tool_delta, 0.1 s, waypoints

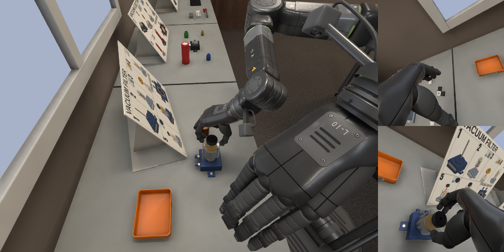R 56 480 375, 0 100 0, -94 0 35, 44, tips 15 17 124, 24 77 126, 6 76 125, -10 41 60, -22 40 55. L 95 257 112, 0 100 0, 91 0 42, 96, tips 15 12 123, 21 -106 124, 4 -106 125, -13 -107 122, -28 -104 102. Camera 1457, -2 74 67, 100 3 0

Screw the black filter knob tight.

R501500499500500463501t500499500i500499500m500500500r500500504l500500502 L500500500500500500500
